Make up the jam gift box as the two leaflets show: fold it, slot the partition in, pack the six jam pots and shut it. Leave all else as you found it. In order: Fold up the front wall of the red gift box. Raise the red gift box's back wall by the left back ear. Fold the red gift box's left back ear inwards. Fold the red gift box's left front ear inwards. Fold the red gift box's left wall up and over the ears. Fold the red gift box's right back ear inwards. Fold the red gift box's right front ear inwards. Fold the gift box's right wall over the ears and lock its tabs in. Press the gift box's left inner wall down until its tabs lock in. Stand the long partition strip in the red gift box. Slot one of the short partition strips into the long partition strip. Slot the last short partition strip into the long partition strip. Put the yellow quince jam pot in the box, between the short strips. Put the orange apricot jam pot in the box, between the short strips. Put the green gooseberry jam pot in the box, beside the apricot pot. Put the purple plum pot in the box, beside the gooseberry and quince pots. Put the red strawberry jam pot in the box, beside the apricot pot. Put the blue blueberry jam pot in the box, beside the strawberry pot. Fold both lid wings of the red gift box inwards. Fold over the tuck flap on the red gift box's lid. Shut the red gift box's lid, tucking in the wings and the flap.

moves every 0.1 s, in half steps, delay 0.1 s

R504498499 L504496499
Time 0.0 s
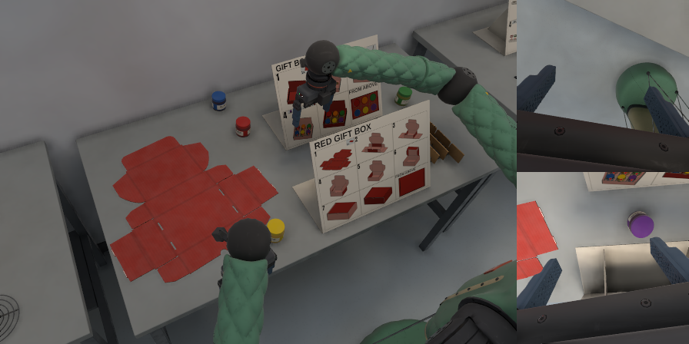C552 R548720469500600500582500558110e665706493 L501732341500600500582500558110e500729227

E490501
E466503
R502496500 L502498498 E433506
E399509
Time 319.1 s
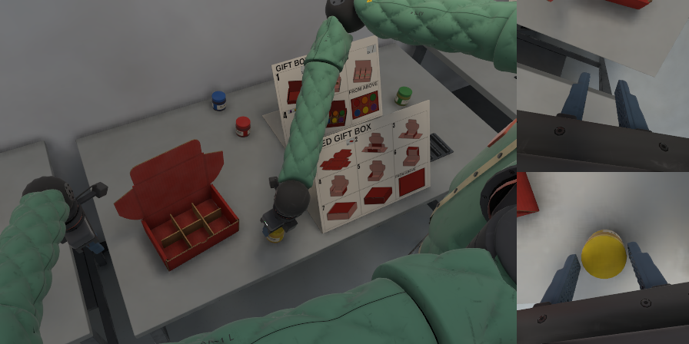C552 R521760395488598517583500556052e566639485 L412721361511599508557500418032e450608251

R502498501500500500500
R502498501500500500490
R502498501500500500490
R503498499500500500490
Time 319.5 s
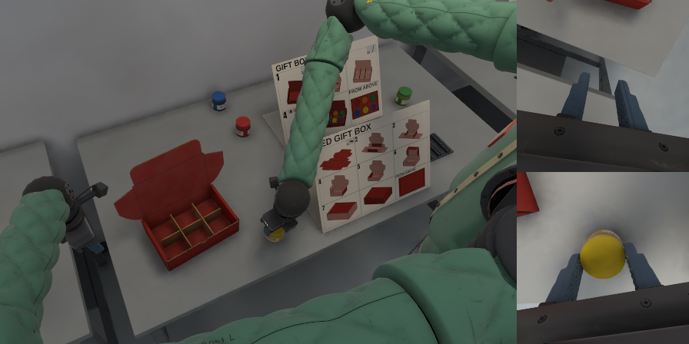C552 R521760395488598517583500556052e566639485 L412721360511599508557500418032e449608251

hold
R503496499
R502488501
R502476501
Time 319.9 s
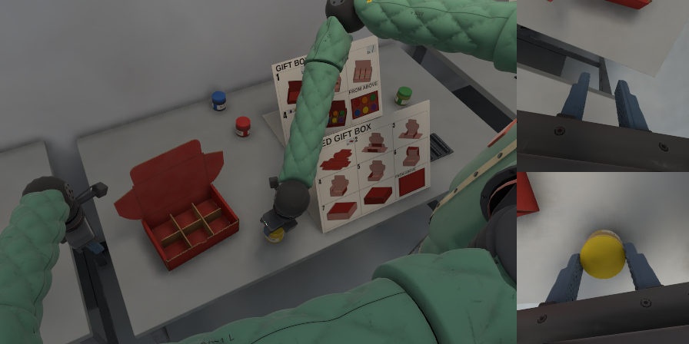C552 R521760395488598517583500556052e565638485 L412721360511599508557500418032e449608251

R502462501
R499450502
R488442502
R474438504e484454502
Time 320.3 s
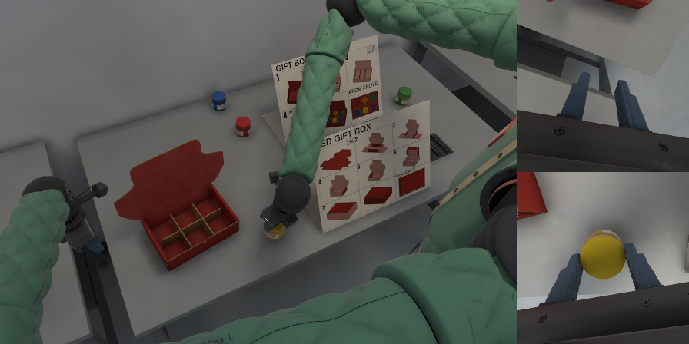C552 R521752396488598517583500556052e565632487 L412721360511599508557500418032e449608251

R453438504
R435442500500498500500
R424454496
R414464492
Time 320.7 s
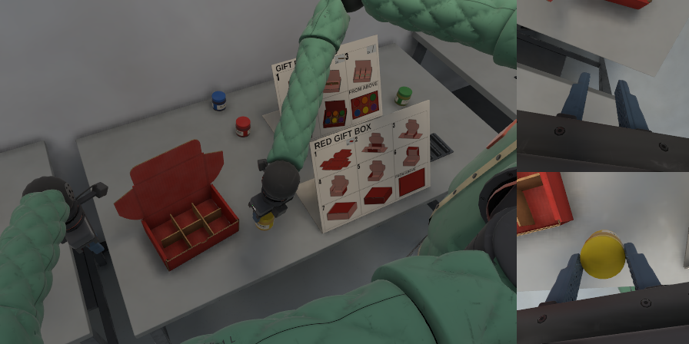C552 R509740396488598517582500557052e560623485 L411721360511599508557500418032e450608251

R416474488
R412476487
R409482489
R410488492
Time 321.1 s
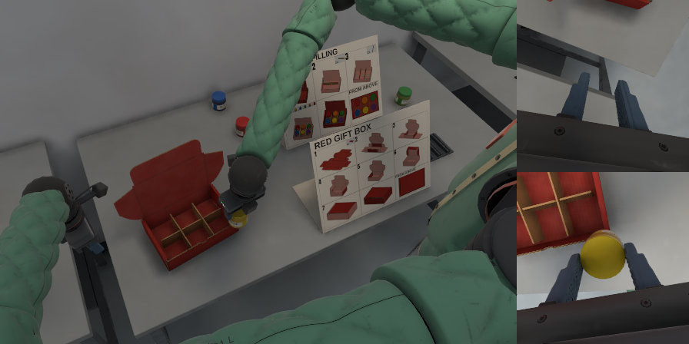C552 R489735393489598517582500557052e553621478 L411721360511599508557500418032e450608251

R409492489
R411496490
R430506492
R457518495
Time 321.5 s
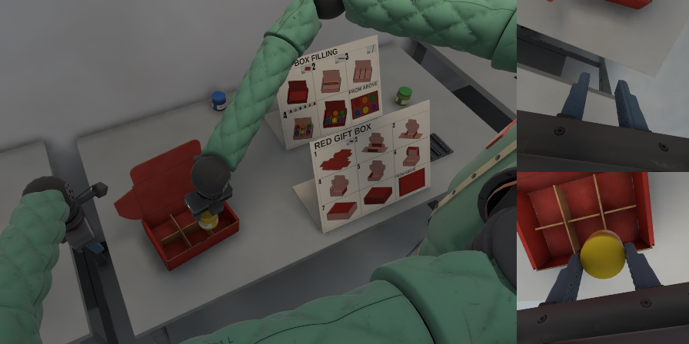C552 R469735392489598517582500557052e546622469 L411721360511599508557500418032e450608251

R481530498
R498538499
R506532501
R504524500e493522482
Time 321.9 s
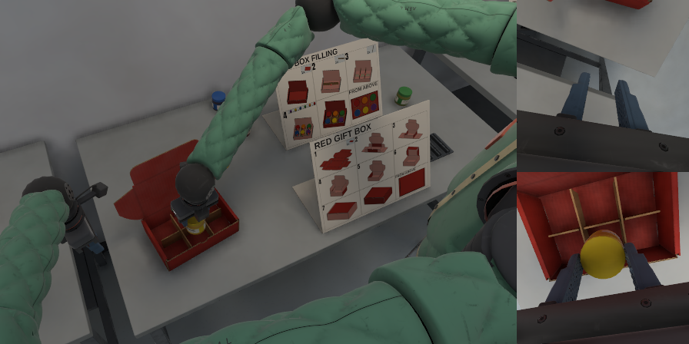C552 R465742391488598517582500557052e544628466 L412721360511599508557500418032e450608251

R504510500
hold
hold
hold
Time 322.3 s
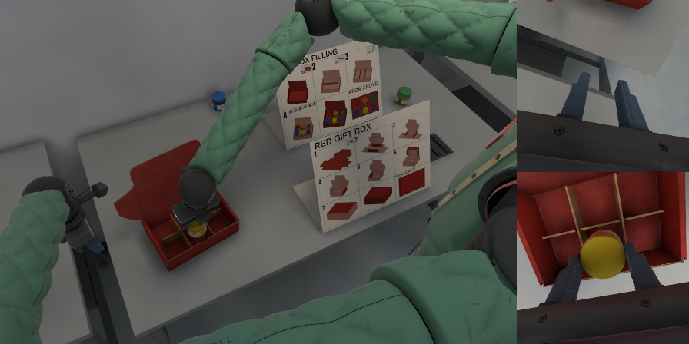C552 R465745391488598517582500557052e544628465 L412721360511599508557500418032e450608251

R502502501
R502510501
R504518500
R504522500
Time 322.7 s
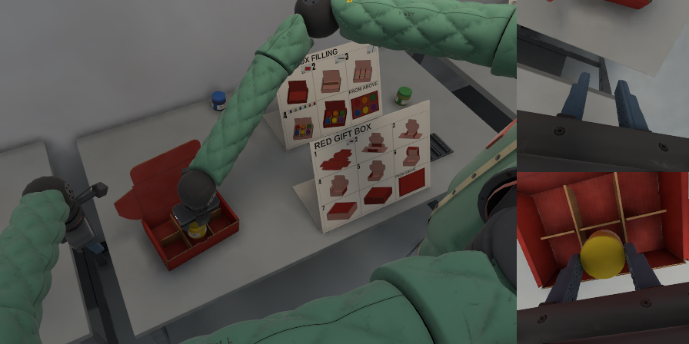C552 R465748391488598517582500557052e544630465 L412721360511599508557500418032e450608251

R504526500
R503526499
R503526499
R503524499
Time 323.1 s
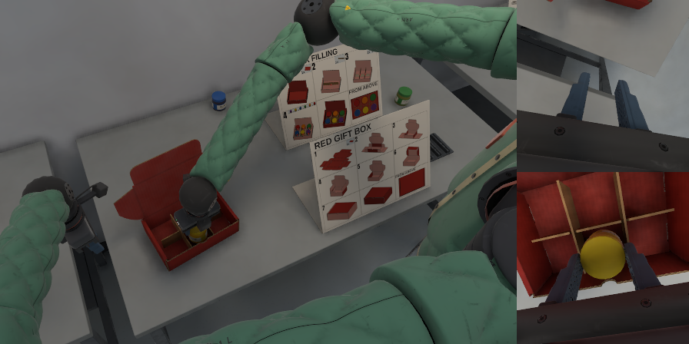C552 R465754391488598517582500557052e544634463 L412721360511599508557500418032e450608251

R504518502
R504512502
hold
hold
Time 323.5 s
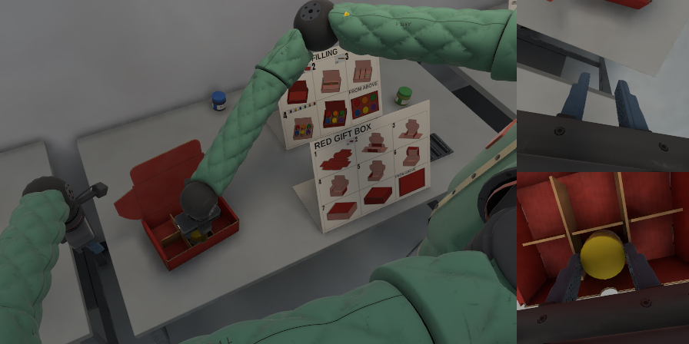C552 R465758391488598517582500557052e544637462 L412721360511599508557500418032e450608251

hold
R502498501
R502500501
R503500499
R503500499
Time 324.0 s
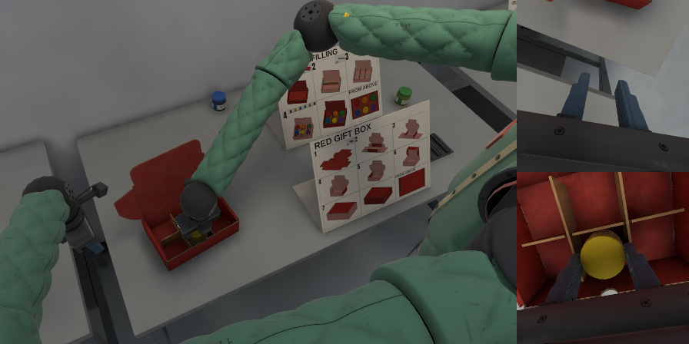C552 R465758391488598517582500557052e544637462 L412721360511599508557500418032e450608251

R504502502
R504502502
R504500500
R504496500
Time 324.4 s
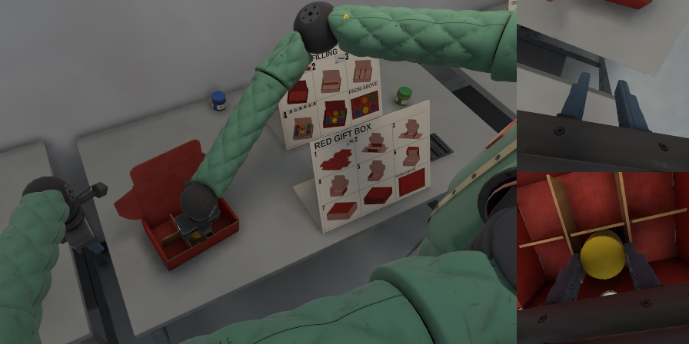C552 R465759391488598517582500557052e544638461 L412721360511599508557500418032e450608251

hold
R502496501
hold
hold
hold
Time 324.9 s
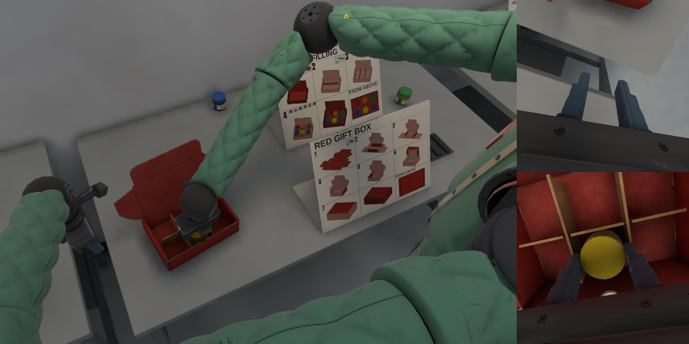C552 R465759391488598517582500557052e544638461 L412721360511599508557500418032e450608251

R503496499500500500515
R503496499500500500507
hold
hold
hold
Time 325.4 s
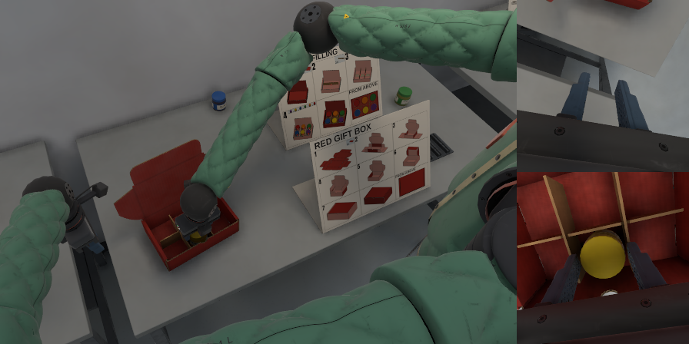C552 R465759391488598517582500557059e544638461 L412721360511599508557500418032e450608251

hold
R504494502
R504486502
R504478502
R503472499
R503470497
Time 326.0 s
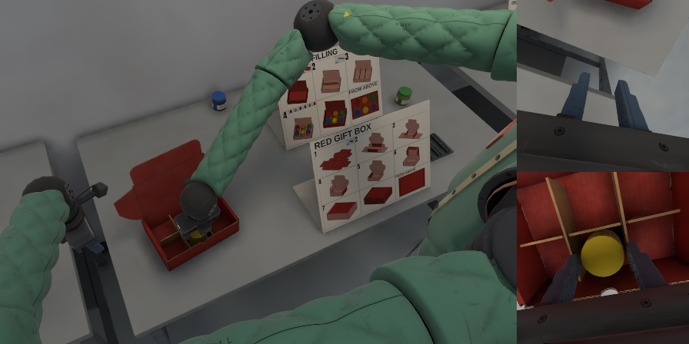C552 R465756391488598517582500557059e544635462 L412721360511599508557500418032e450608251

R506460496
R506448496500500500504
R506436501500502500500
R514430508500504500509
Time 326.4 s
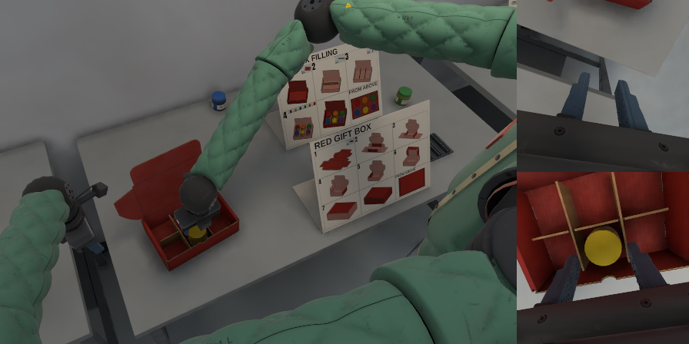C552 R466747390488598517582500557063e544629465 L412721360511599508557500418032e450608251

R531428529500506500500
R554434547500506500506
R566444560500506500500
R571452567500506500505
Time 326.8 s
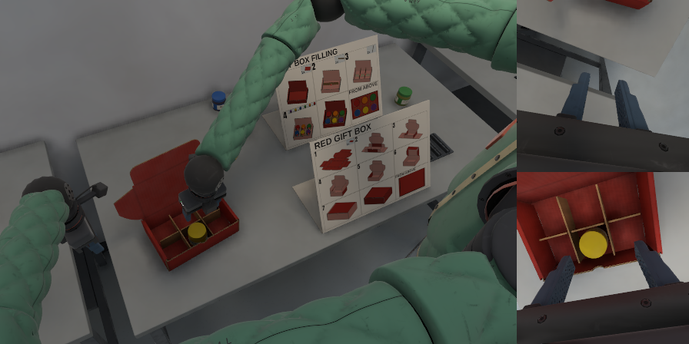C552 R473733397488598517584501554075e552619477 L412721360511599508557500418032e450608251

R572454570501506498500
R569454567501508498500
R562450568500512500500e555462554
R559448571500516500500 Le495510517
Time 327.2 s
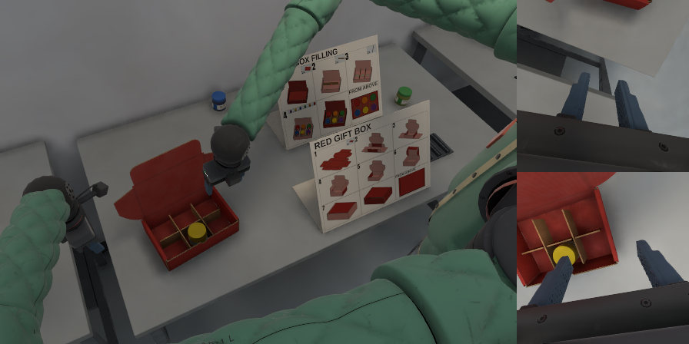C552 R488724412489598518587501549080e565610491 L412721361511599508557500418032e450609251

R556444572501520498500
R556442574501520498500
R557448576501520498500
R554450577500520500500
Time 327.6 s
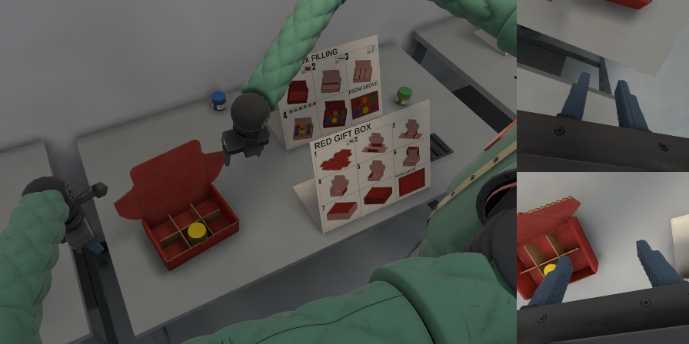C552 R499712427492598519593500537080e581602503 L412721360511599508557500418032e450608251

R554450584500520500500
R553452585500522500500e577472539
R553458585501526498500 Le496508520
R554464584501530498500
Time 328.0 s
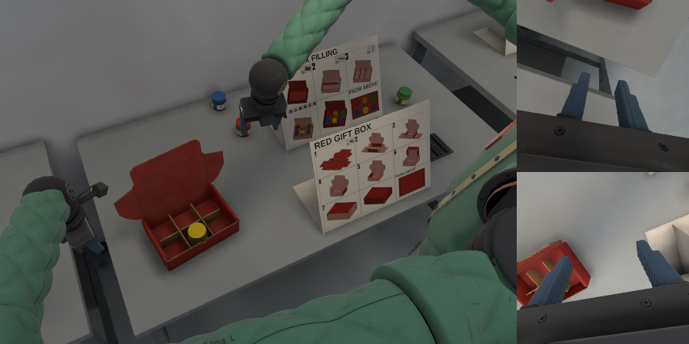C552 R510702445495598520598501521080e600594512 L412720361511599508557500418032e450607251

R555472586500532500500
R551468589500532500500
R549468588500532500500
R549468588500532500500e572488515
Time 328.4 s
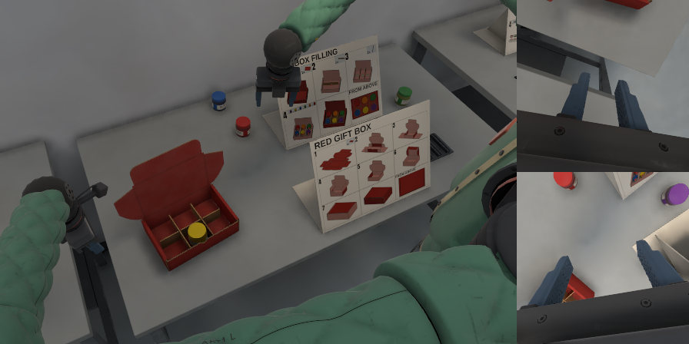C552 R521696464500598520600500498080e620592519 L412721360511599508557500418032e450608251

R549472588501532498500 Le494508519
R547474588501530498500
R545474593500532500500
R546482596500532500500
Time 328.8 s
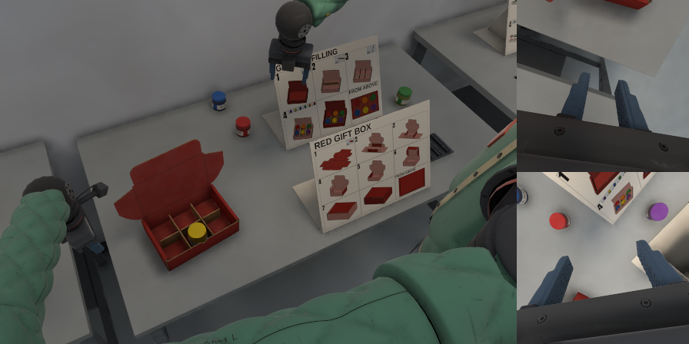C552 R531690483505598520597500475080e637590522 L411720361511599508557500418032e450608251

R545486598502532501500
R544490597502532501500e547504503
R540496595500530500500
R538498599501528498500
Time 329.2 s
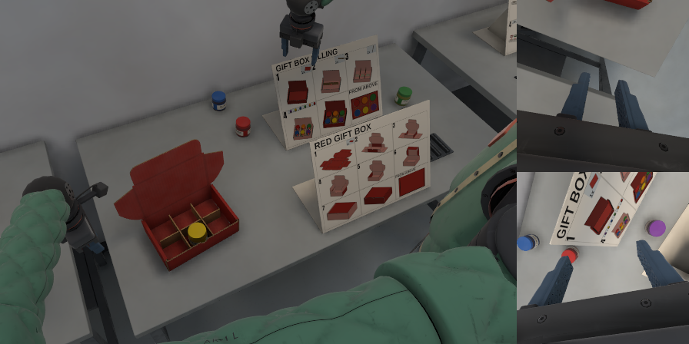C552 R540688504509598518588500452080e652590522 L412721361511599508557500418032e450609251

R535502596501524498500e522508500
R535504597500522500500
R532502598502522501500
R531502596502522501500e504508500
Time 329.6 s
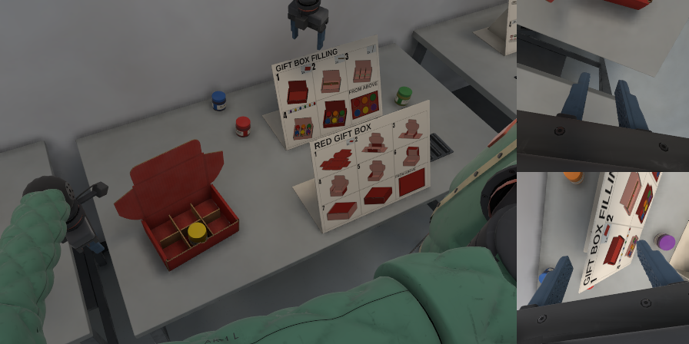C552 R547689525513598515578500437080e660592522 L412721361511599508557500418032e450609251

R530502598500524500500 Le494504519
R531502596500526500500
R530506593502526501500e486508503
R529512591502530501500 Le496506520
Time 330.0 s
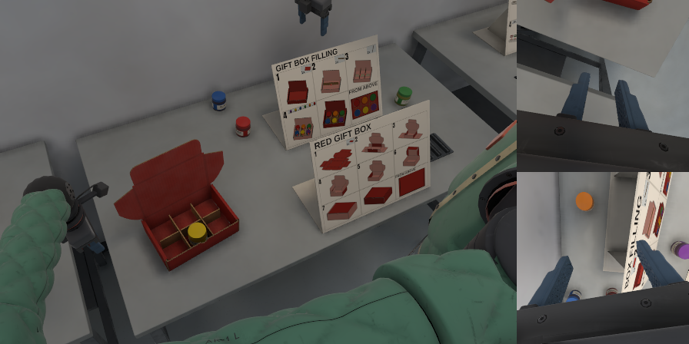C552 R553690546516598513565500424080e664593522 L412721361511599508557500418032e450608251

R527520575503530499500e472514503
R527534555503528499500
R521558533500520500500
R511580520
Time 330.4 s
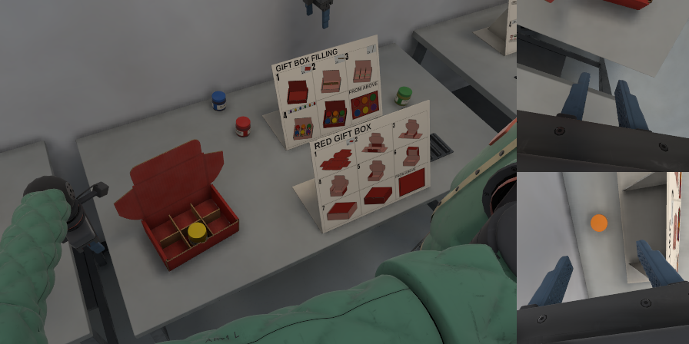C552 R559697561518598510547500412080e663597522 L412721361511599508557500418032e450609250

R509598510502502501500e451540503
R508598506502502501500
R507588505
R502576501
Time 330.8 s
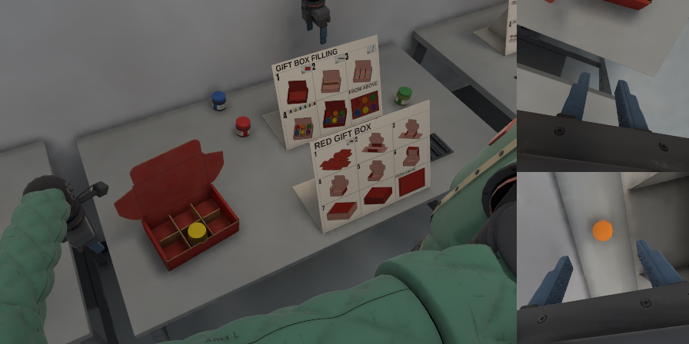C552 R560718564519598509544500410080e657605523 L412721361511599508557500418032e450609251

R500560500502502501500
R503552499
R501538498
R503526499e463518500
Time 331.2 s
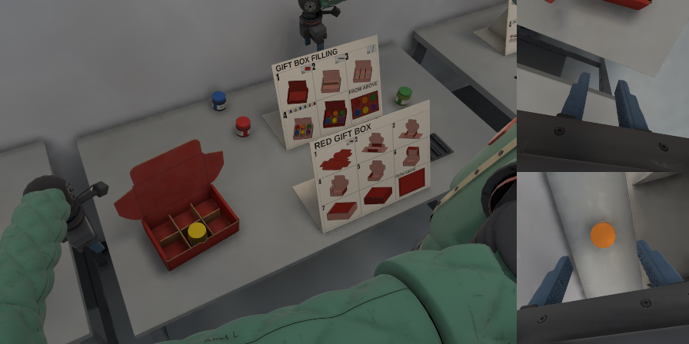C552 R560731564519598509543500410080e652611523 L412721361511599508557500418032e450609250

R503512499 Le493504521
hold
hold
hold
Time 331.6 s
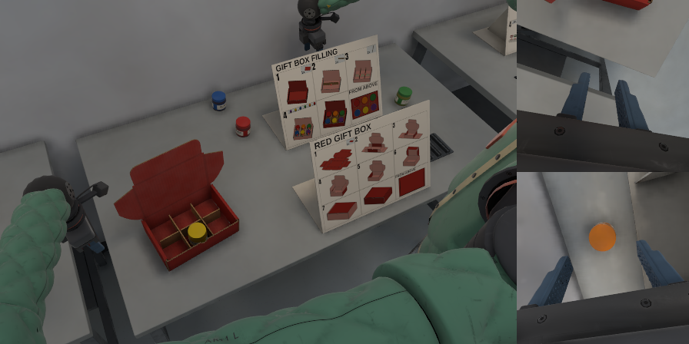C552 R560734564519598509544500410080e651611523 L412720361511599508557500418032e450608250

hold
hold
R500496496
hold
hold
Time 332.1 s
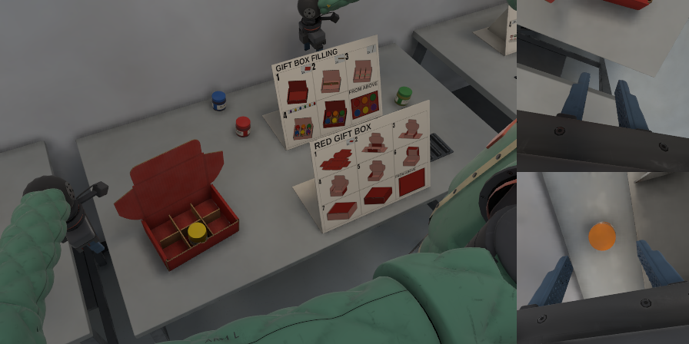C552 R560734564519598509544500410080e651611523 L412721361511599508557500418032e450609251

hold
R507530503500500500503
R514562508500500500496
R515578506
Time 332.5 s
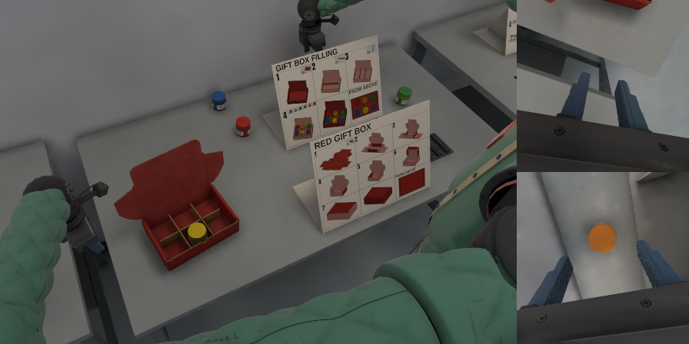C552 R561741565519598509544500410083e650615522 L412720361511599508557500418032e450609251

R509578504
R506580501
R502572496e446550490
R502544496
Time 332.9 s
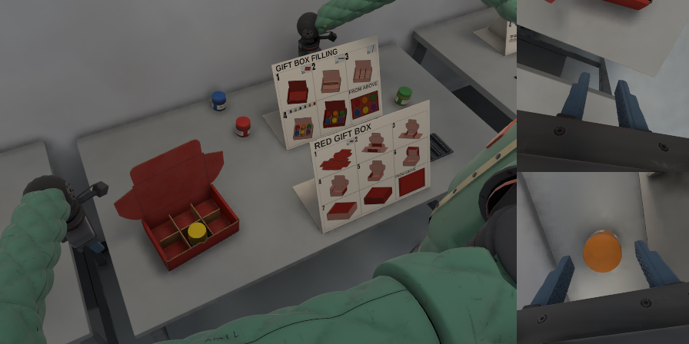C552 R562759566519598509543500410076e643624521 L412721361511599508557500418032e450609251

hold
hold
hold
R502496501500500500482
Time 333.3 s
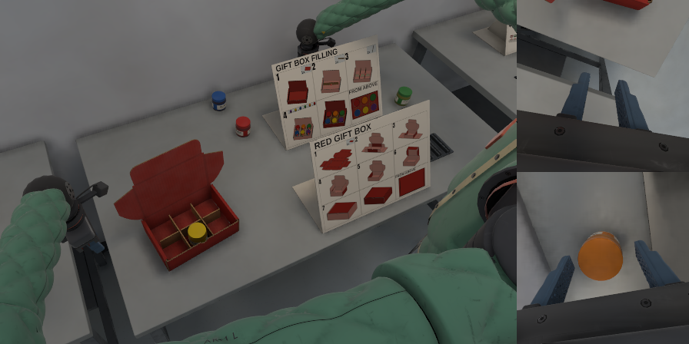C552 R562760566519598509544500410076e642625521 L412720361511599508557500418032e450609250

R499494502500500500460
R497494501500500500460
R498496499500500500465
hold
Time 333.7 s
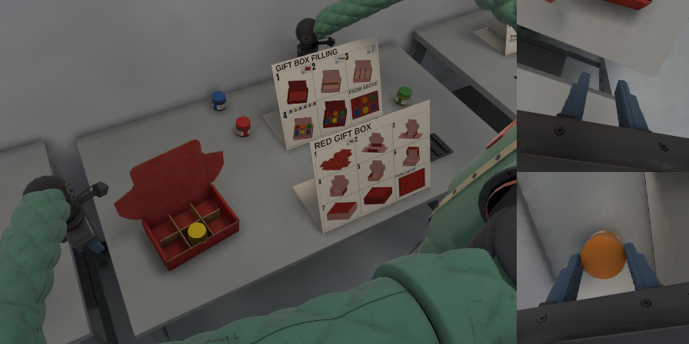C552 R561760566519598509544500410052e642625521 L412721361511599508557500418032e450609250

R503496497
R503496497500500500490
R503496499500500500490
R501496498500500500490
hold
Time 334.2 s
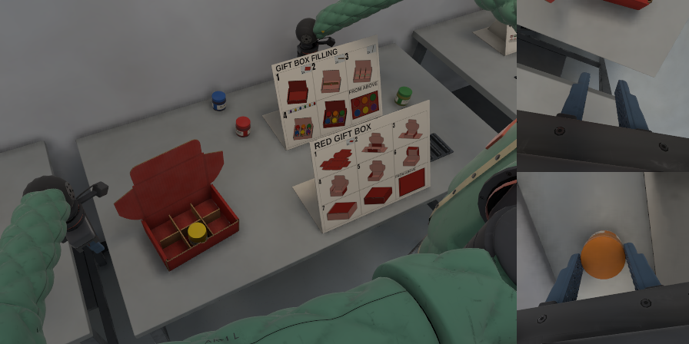C552 R561760566519598509544500410052e642625521 L412721361511599508557500418032e450609250

R501490498
R503482499
R502468501
R502454501
R501438498
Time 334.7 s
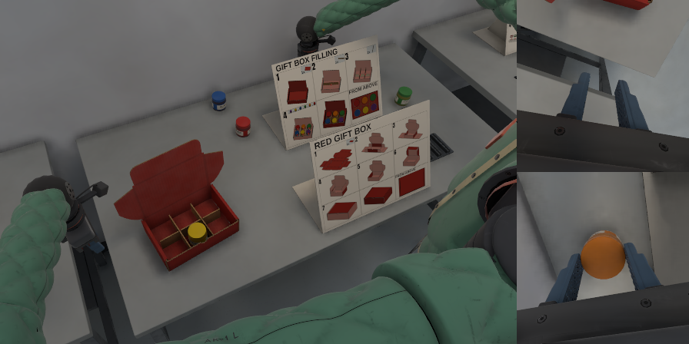C552 R562756566519598509544500410052e644622522 L412721361511599508557500418032e450609250

R501428498
R501416498500502500500
R502408496e507464503
R502400496
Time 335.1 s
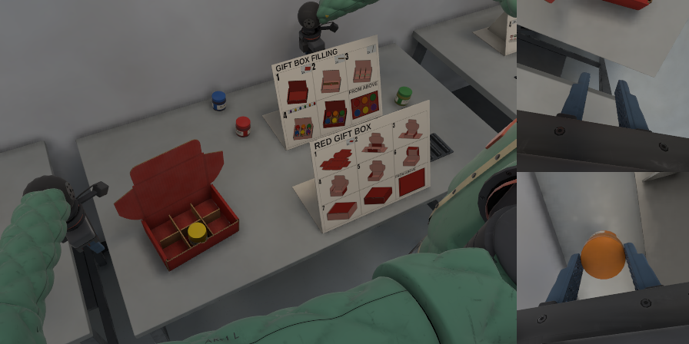C552 R561741566518598509543500410052e651613523 L412720361511599508557500418032e450609250

R497396497
R500400496500500500500
R500396496500498500500e506464501
R500396496 Le494508519
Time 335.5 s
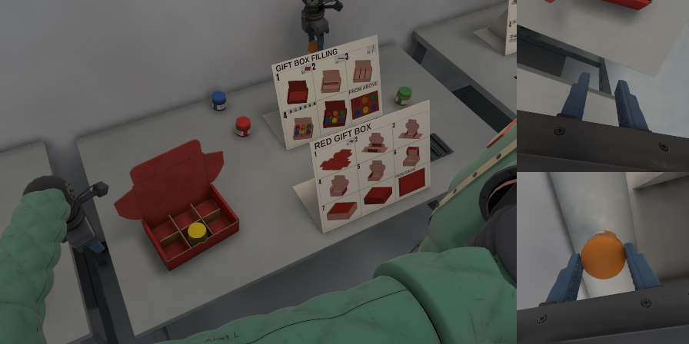C552 R561719566518598509543500410052e659604523 L412721361511599508557500418032e450608251

R497394492500498500500e500464500
R498400488 Le496516516
R493390486500496500500e496460498
R494416473501490498500
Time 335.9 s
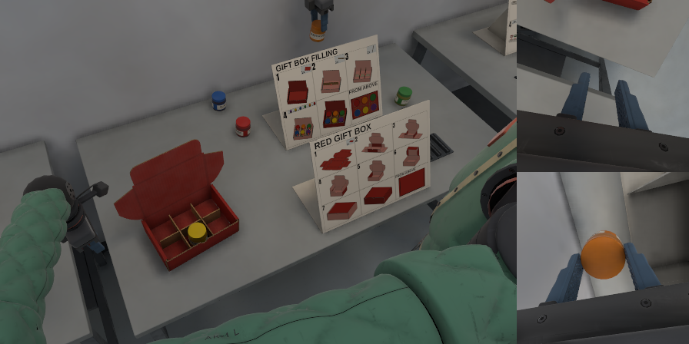C552 R560698564518598509545500411052e665597522 L412721361511599508557500418032e450609251

R484426465500482500500
R481454448500476500500
R473466430500470500500
R472476417500470500500e471488501
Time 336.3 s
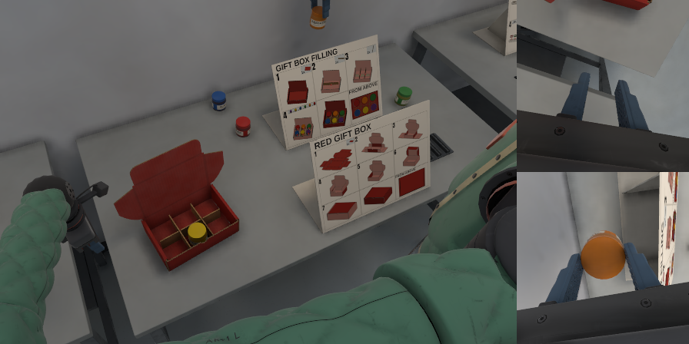C552 R557685556516598512558501418052e667592522 L412720361511599508557500418032e450609251

R470480411500472500500
R468480406500476500500
R469480404500478500500
R471484405498478499500e453488504
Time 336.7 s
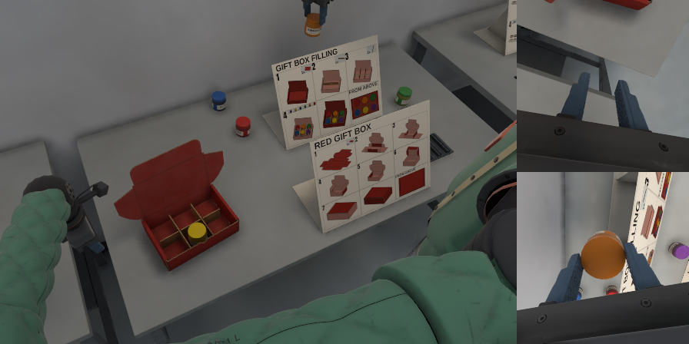C552 R550681537514598516573501431052e664590522 L412720361511599508557500418032e450609250

R471488405498476499500
R470490407500476500500
R471494405500478500500
R468490406500478500500e439492500
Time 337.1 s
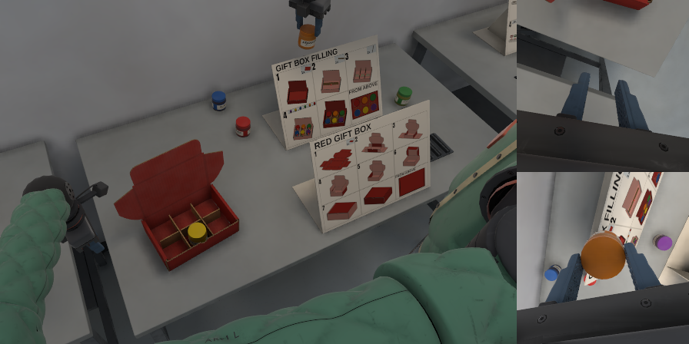C552 R543680517511598518584501445052e657588522 L412721361511599508557500418032e450609251

R467492403500474500500
R468494406500472500500
R467500408497472501500e429494498
R471506409498472499500
